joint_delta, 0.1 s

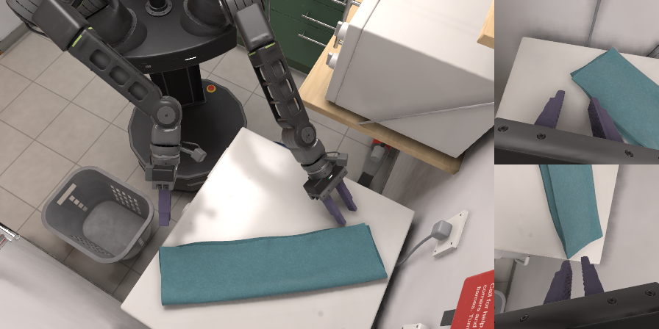R joints -5 47 18 93 81 -52 5, 707 -106 940, 68 -27 -68, 68 -10 72, 18. L joints -16 63 -40 72 118 -9 95, 793 355 869, 67 38 -64, 54 -84 7, 41. Torso joints 550. Camera 1028 4 1810, -42 13 -90, 27 96 1

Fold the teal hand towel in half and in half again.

L499498499501501503504500
